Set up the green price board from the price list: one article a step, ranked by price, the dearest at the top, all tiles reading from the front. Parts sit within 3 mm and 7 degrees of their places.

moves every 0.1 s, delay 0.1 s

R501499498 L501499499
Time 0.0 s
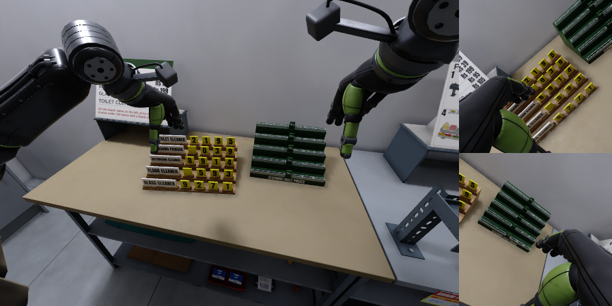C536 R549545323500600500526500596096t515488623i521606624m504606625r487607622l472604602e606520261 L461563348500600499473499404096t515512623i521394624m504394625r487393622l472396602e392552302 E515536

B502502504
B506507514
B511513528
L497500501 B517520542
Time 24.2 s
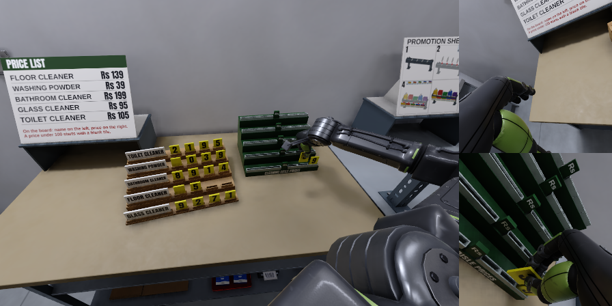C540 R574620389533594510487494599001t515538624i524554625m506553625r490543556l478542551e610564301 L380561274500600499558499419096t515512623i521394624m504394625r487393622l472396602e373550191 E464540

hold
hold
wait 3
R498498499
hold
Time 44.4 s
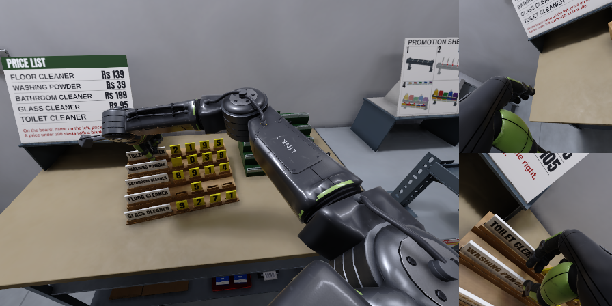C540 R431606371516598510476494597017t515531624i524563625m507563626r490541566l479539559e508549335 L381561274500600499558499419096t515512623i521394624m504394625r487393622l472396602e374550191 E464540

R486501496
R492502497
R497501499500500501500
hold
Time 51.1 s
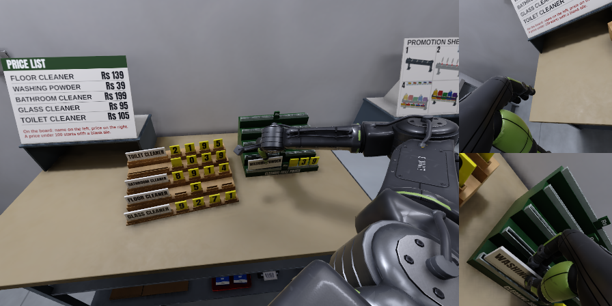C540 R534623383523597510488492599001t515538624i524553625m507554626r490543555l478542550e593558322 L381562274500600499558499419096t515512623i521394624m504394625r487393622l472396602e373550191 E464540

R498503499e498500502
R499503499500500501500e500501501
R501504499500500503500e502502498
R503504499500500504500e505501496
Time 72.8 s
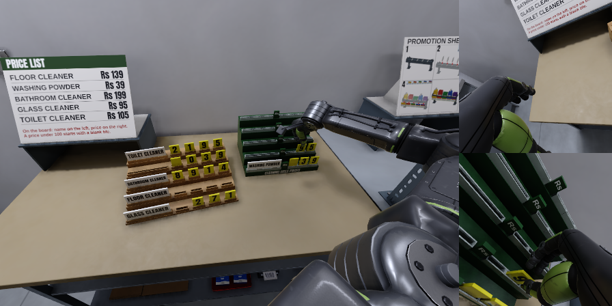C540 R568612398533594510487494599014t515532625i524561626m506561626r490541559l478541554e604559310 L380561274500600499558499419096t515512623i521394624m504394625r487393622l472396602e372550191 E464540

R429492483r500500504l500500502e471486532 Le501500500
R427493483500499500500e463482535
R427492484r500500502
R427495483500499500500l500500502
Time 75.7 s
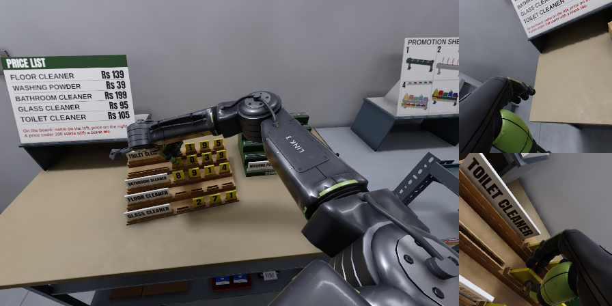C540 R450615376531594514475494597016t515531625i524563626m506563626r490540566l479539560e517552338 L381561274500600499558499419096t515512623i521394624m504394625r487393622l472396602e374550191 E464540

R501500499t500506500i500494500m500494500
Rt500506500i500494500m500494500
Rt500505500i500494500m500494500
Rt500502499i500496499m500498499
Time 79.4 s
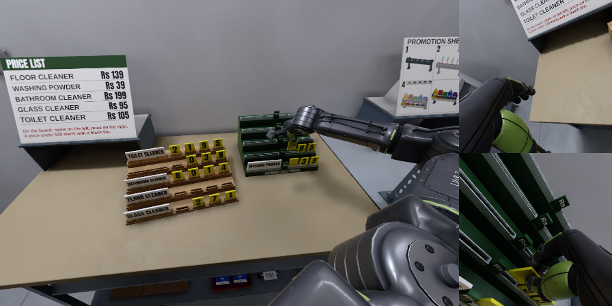C540 R562613397533593516486488598001t515539624i524555625m506555625r490543556l478542551e604559311 L380561274500600499558499419096t515512623i521394624m504394625r487393622l472396602e373550191 E464540

R500504499t500509497
R500504499
R500504499
R500504499
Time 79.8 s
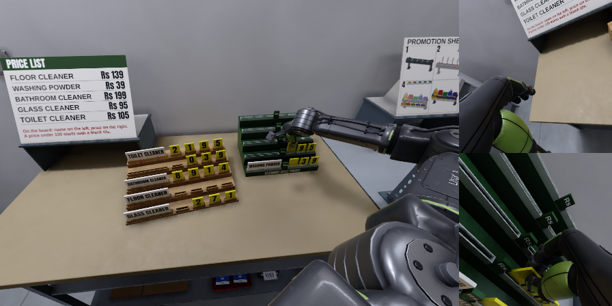C540 R562615397533593516485489598001t514539624i524555625m506555625r490543556l478542551e603559312 L380561274500600499558499419096t515512623i521394624m504394625r487393622l472396602e373550191 E464540

R500505499
R500505498
R500504498
R500503499
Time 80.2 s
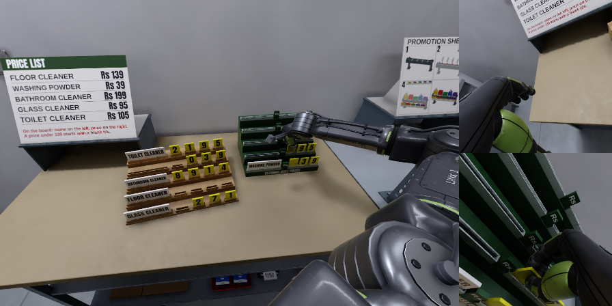C540 R562617397533593516485489598001t514539624i524555625m506555625r490543556l478542551e603559312 L380561274500600499558499419096t515512623i521394624m504394625r487393622l472396602e373550191 E464540

R500501499
hold
hold
hold
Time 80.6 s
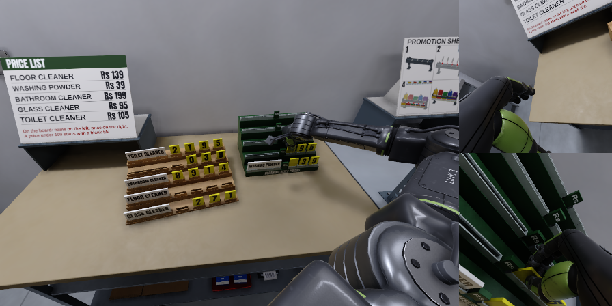C540 R562618397533593516485489598001t514539624i524555625m506555625r490543556l478542551e603559312 L380561274500600499558499419096t515512623i521394624m504394625r487393622l472396602e373550191 E464540

Rt500508498i499497499
R500498498t500503499i500499500m500498499
Rt500499500i500501500m500501500
R500495498t500497500i500503500m500503500
R499486498t500496500i500505500m500505500
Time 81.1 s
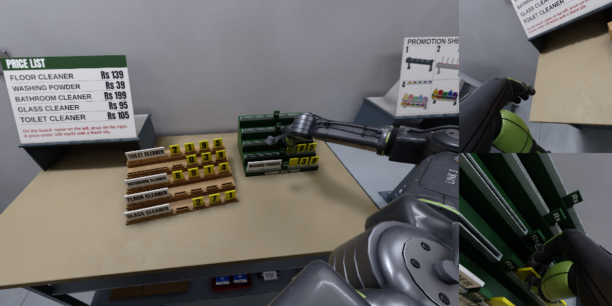C540 R562618397533593516485489598002t514538624i524556626m506555626r490543556l478542551e603559312 L380561274500600499558499419096t515512623i521394624m504394625r487393622l472396602e373550191 E464540

R494479496t500496500
R476481488m500504500r500498502l500499502
R456487480t501496500i500503500m500504500r500499504l500499503
R441491473500499500500r500497504l501498506
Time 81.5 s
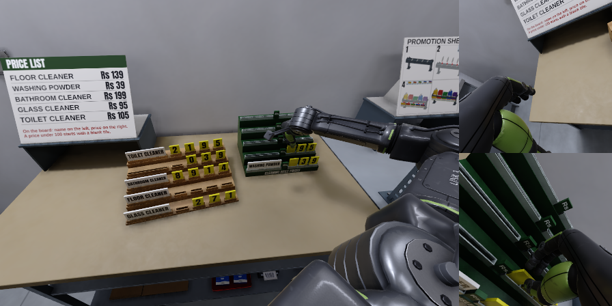C540 R557612395532593516485489598011t514534624i524560626m506560626r490543556l478542551e602558313 L380561274500600499558499419096t515512623i521394624m504394625r487393622l472396602e372550191 E464540

R433491470499499501500r500499506l501499503
R430492470498499503500r500499503l501498504e464489532
R429494470498498504500r500500502l501499503e458488533
R431497469498497504500r500500502e454491531
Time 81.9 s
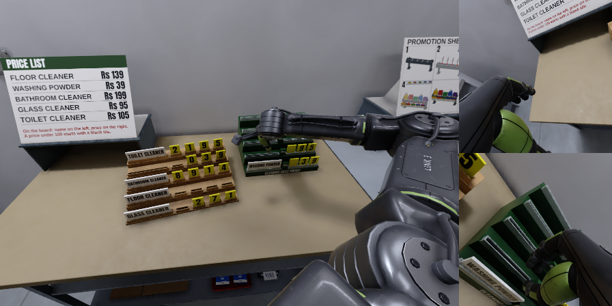C540 R530609383530594515484489598017t515531624i524562626m506563626r490540562l479540556e591555324 L380561274500600499558499419096t515512623i521394624m504394625r487393622l472396602e373550191 E464540

R433502467497497504500l500500502e452494528
R434505465497497505500r500500502e447495525
R435507465498497504500r500500502e442497522
R435509464498497504500e439501518
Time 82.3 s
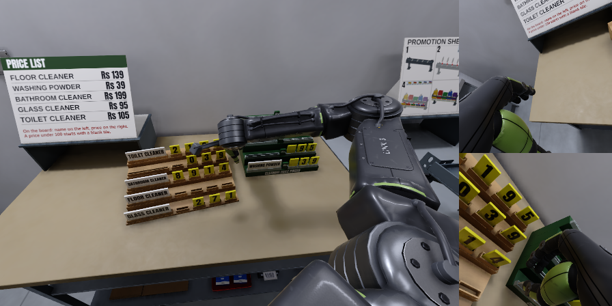C540 R504609372525596514481491598017t515531624i524562626m506563626r490540564l479539559e570552337 L381561274500600499558499419096t515512623i521394624m504394625r487393622l472396602e373551191 E464540

R435510463498498504500e435504513
R436511463498498503500e433505507
R437511463499498502500
R439510465499498502500
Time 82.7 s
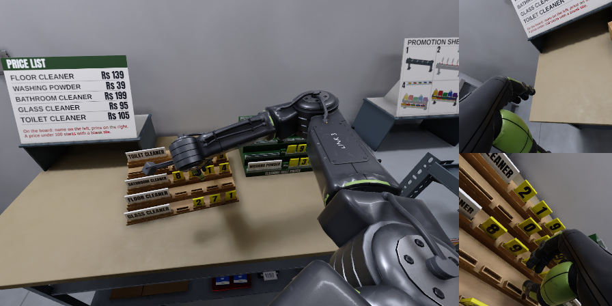C540 R476614356519597512478492597017t515531624i524562626m506563626r490540566l479539559e543553342 L381562274500600499558499419096t515512623i521394624m504394625r487393622l472396602e373551191 E464540

R444510467499499503500e440509490
R451509471499499503500
R458508475
R466507480
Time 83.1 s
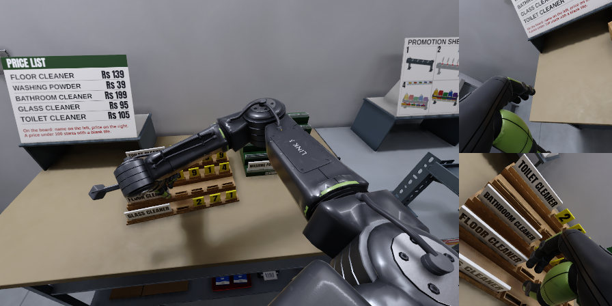C540 R448619341516598510476494597017t515531624i524562626m506563626r490540566l479539559e517557339 L381561274500600499558499419096t515512623i521394624m504394625r487393622l472396602e374550191 E464540

R474505484500499501500
R482504489
R490503493
R497502497500500501500
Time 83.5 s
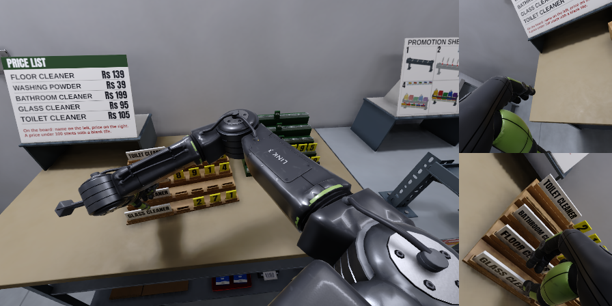C540 R437621334515598510475494597017t515531624i524562626m506563626r490540566l479539559e505561334 L381561274500600499558499419096t515512623i521394624m504394625r487393622l472396602e374550191 E464540

R500500499
hold
hold
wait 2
R503499501
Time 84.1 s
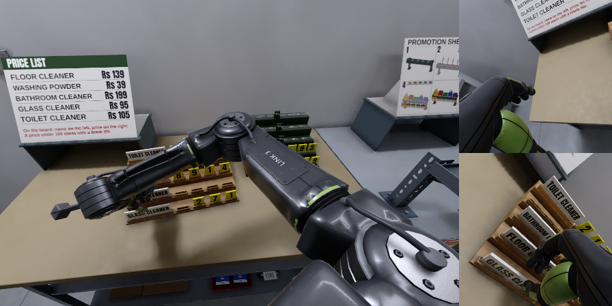C540 R434622333515598510475494597017t515531624i524562626m506563626r490540566l479539559e503561333 L381561274500600499558499419096t515512623i521394624m504394625r487393622l472396602e374550191 E464540

hold
hold
hold
R501505500
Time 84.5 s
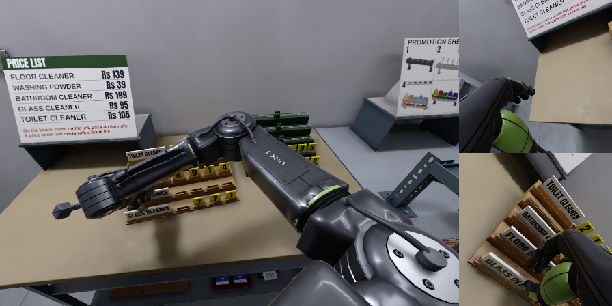C540 R435622333515598510475494597017t515531624i524562626m506563626r490540566l479539559e504561333 L381561274500600499558499419096t515512623i521394624m504394625r487393622l472396602e374550191 E464540

R501511500e499505499
R501514500e497505498
R501513500
R502511500
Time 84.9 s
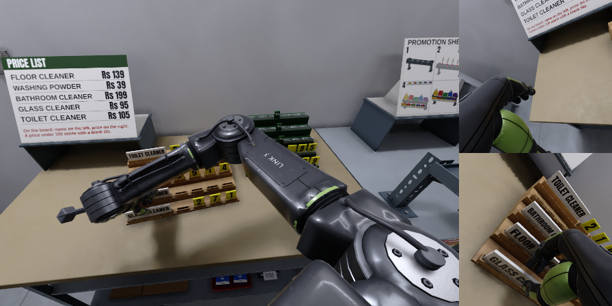C540 R435627333515598510475494597017t515531624i524562626m506563626r490540566l479539559e503563333 L381561274500600499558499419096t515512623i521394624m504394625r487393622l472396602e374550191 E464540

R502508500t500505500i500494500m500494500
hold
Rt500505500i500494500m500494500
Rt500505500i500494500m500494500
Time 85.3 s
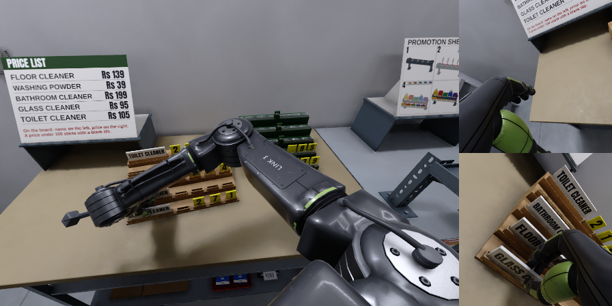C540 R435631333515598510475494597010t515534624i524558626m506559626r490540566l479539559e503565332 L381561274500600499558499419096t515512623i521394624m504394625r487393622l472396602e374550191 E464540

Rt500505500i500494500m500494500
Rt500505500i500495500m500494500
R501499499t500504499i499498499m500498499
Rt501509496i499497497m500498497r500500498l500500498
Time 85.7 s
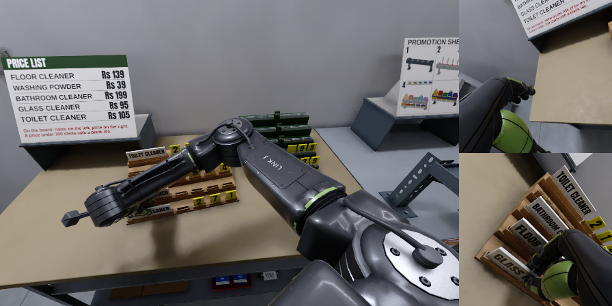C540 R435630333515598510475494597002t515537625i524554626m506554627r490540566l479539559e503565332 L381561274500600499558499419096t515512623i521394624m504394625r487393622l472396602e374550191 E464540

R501498500t501512495i498496497m499497496r500500497l501500497
R502488501t501511496
R505477502i499493498m499494498r500500497l501501497
R518472509i499493498r500500497
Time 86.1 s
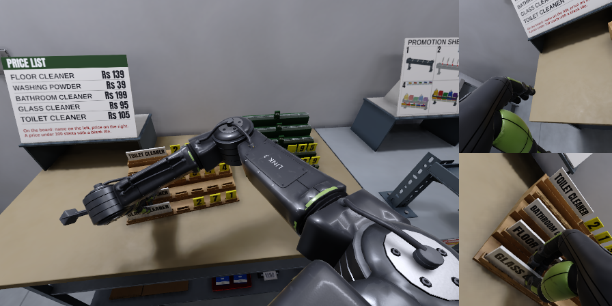C540 R435627334515598510475494597001t515539624i523554625m506555625r490540563l479539557e504564333 L381561274501600499558499419096t515512623i521394624m504394625r487393622l472396602e374550191 E464540

R534471518500501500500l500500498e533481516
R548470527500502500500r500500497l500500498e548478519 Le500499498
R555470532500502500500e557479517
R558472536499503500500r500501497l500501498e563484513
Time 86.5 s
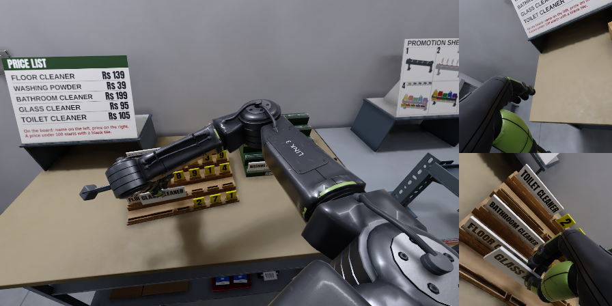C540 R450615342515598510477493597001t515538624i524553625m506554626r490540560l479540554e517556339 L381562274500600500558499419096t515512623i521394624m504394625r487393622l472396602e374550191 E464540

R558473537499503500500e564486507
R559477539500503499500e564488501
R559480540r499501499l500501499e565494496
R560484541500502500500e563499491
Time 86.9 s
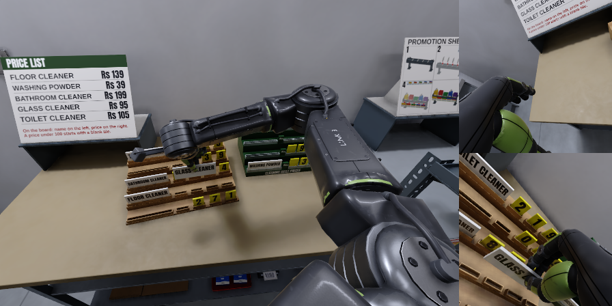C540 R474605358515598509481494598001t515538624i524553625m506554626r490541557l479541552e544549342 L381561274500600499558499419096t515512623i521394624m504394625r487393622l472396602e373550191 E464540

R560488542500503500500e560500486 Le499502502
R561496541500503500500r500501499l500501499e555505482
R561500540500503500500e550507480
R559505537
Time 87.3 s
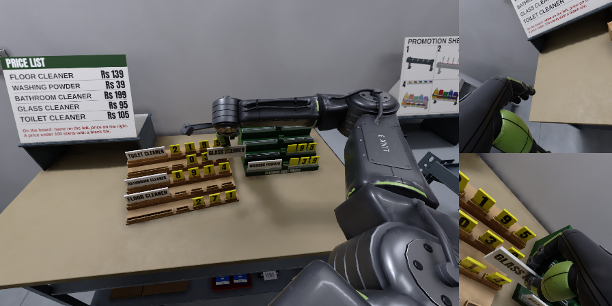C540 R500601376515599508484494599001t515538624i524553625m506554626r490542556l478542551e570550336 L381561274500600499558499419096t515512623i521394624m504394625r487393622l472396602e373550191 E464540

R555509532501502500500
R548513526
R541512521
R533512515501501500500
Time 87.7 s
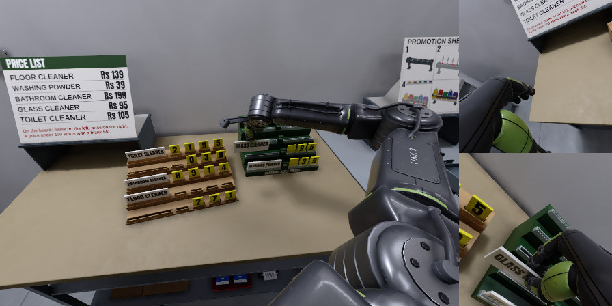C540 R522606390515599508486494599001t515538624i524553625m506554626r490542556l478542551e586554328 L381561274500600499558499419096t515512623i521394624m504394625r487393622l472396602e373551191 E464540

R526510511
R518508507
R510506503
R504503500
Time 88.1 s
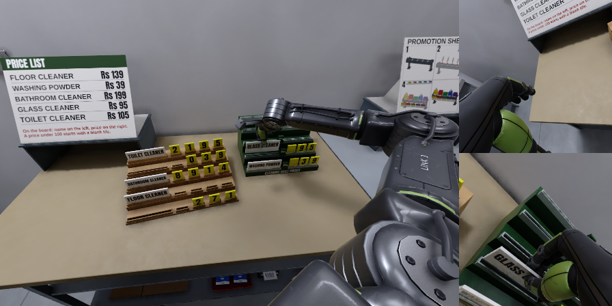C540 R532611394515599508487493599001t515538624i524553625m506554626r490542556l478542551e592556323 L381561274500600499558499419096t515512623i521394624m504394625r487393622l472396602e373551191 E464540

hold
R500498499
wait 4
R499498498
hold
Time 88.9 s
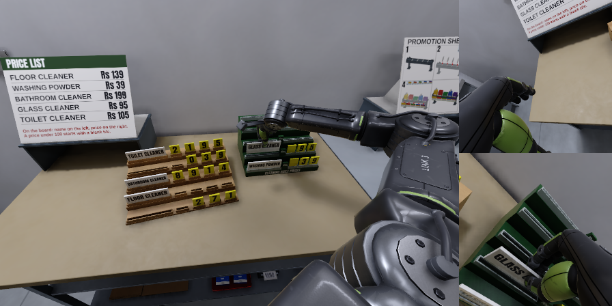C540 R533611394515598509487493599001t515538624i524553625m506554626r490542556l478542551e593557323 L381561274500600499558499419096t515512623i521394624m504394625r487393622l472396602e373551191 E464540

hold
hold
R499500499500501498500
R499501499501502494500
R499502499501502493500
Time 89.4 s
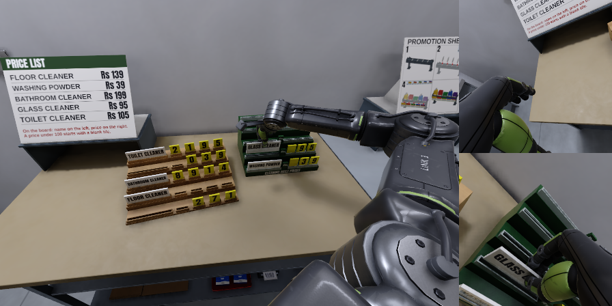C540 R533611394516598509488493599001t515538624i524553625m506554626r490542556l478542551e592557324 L381561274500600499558499419096t515512623i521394624m504394625r487393622l472396602e373551191 E464540

R499503499501501496500
R500504499
R500505498
R499504498
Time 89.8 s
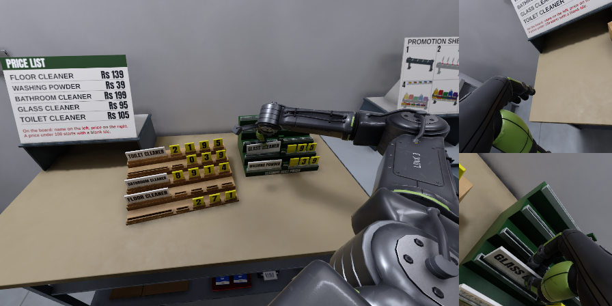C540 R533613394523597509489493599001t515538624i524553625m506554626r490542556l478542551e590557325 L381561274500600499558499419096t515512623i521394624m504394625r487393622l472396602e373551191 E464540

R497503499
R497502499
R500503499500500501500
R502504498499500503500
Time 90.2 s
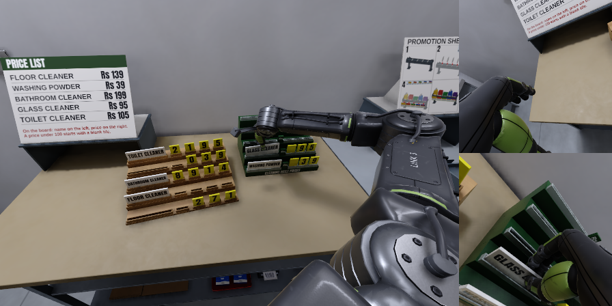C540 R532615394523597509489493599001t515538624i524553625m506554626r490542556l478542551e589557326 L381561274500600499558499419096t515512623i521394624m504394625r487393622l472396602e373551191 E464540

R503504499499500504500
R503503499500500504500
R502501499500500503500
hold
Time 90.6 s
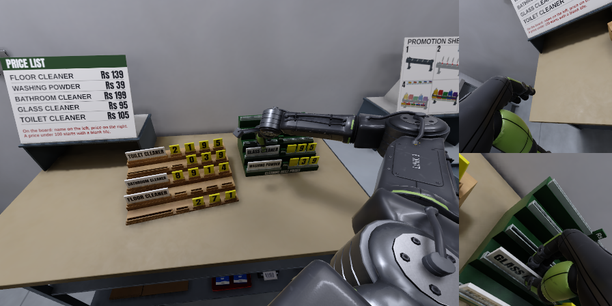C540 R532618394518598509489493599001t515538624i524553625m506554626r490542556l478542551e591558325 L381561274500600499558499419096t515512623i521394624m504394625r487393622l472396602e373551191 E464540

hold
Rt502508498i499495499m500496498r500501500
Rt501503499i500498499m500499499
R500498498t500499500i500501500m500501500r500499500
R500496498t500497500i500504500m500503500r500499500
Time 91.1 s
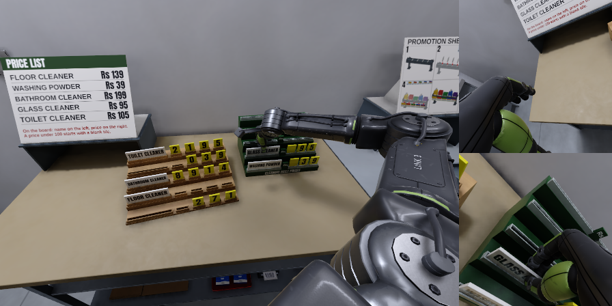C540 R533618394517598508490493599001t515537624i524553626m506554626r490543556l478542551e591558324 L381561274500600499558499419096t515512623i521394624m504394625r487393622l472396602e373551191 E464540

R500487498t500495500i500506500m500505500
R498479499t500495500i500507500m500506500r500499504l501498502
R483478501500499499500t500498500i500505500l501497504e488491509 Le500500500
R466480504500498498500t500498500i499504500m500504500r500499508l500498504
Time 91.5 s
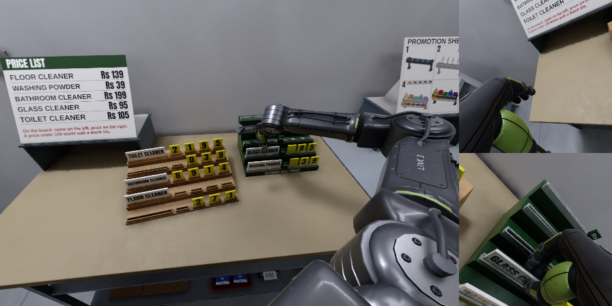C540 R533614394517598508490493599009t515534624i524558626m506558625r490542556l478542551e591557324 L381561274500600499558499419096t515512623i521394624m504394625r487393622l472396602e373551191 E464540

R451481506501497496500
R444483507501497495500l500500502
R445485506501496495500r500500502
R451487504501495494500l501500502
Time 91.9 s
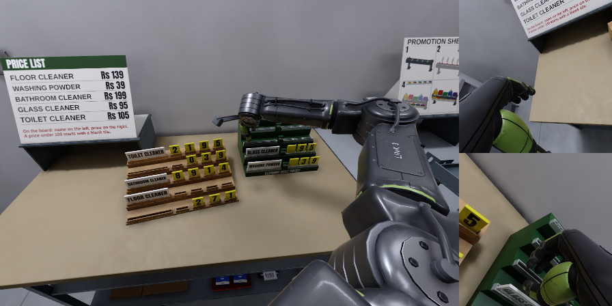C540 R514606397521597510485493599016t515531624i523563626m506562625r490540564l478540555e576553334 L380561274500600499558499419096t515512623i521394624m504394625r487393622l472396602e373551191 E464540

R458490501502494493500r500500501e456490514
R462493499502494494500l500500502
R469497499501496496500
R476499499501498498500l500500502
